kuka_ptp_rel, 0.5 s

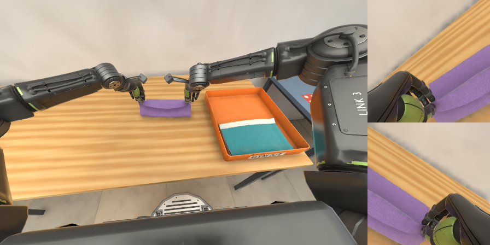R joints 109 24 -120 98 65 -57 93, 561 -66 109, 1 9 -100, 100 -9 0, 0, tips 17 42 123, 21 57 126, 4 55 125, -12 50 122, -27 52 109. L joints 93 43 -98 95 65 -56 56, 585 164 110, -1 -8 -100, -99 11 0, 1, tips 16 -42 123, 21 -59 125, 4 -58 125, -12 -53 121, -27 -55 109. Torso joints 365. Base. Head -5 52. Camera 98 -6 527, 61 -6 -79, -9 -100 0

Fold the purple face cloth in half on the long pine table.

R: PTP_REL {A1 -3.21, A2 -1.95, A3 0.69, A4 -8.61, A5 4.75, A6 2.15, A7 -7.61}
L: PTP_REL {A1 -1.83, A2 -4.70, A3 0.36, A4 -9.21, A5 3.46, A6 0.96, A7 -5.51}
L: GRIP(0.0)
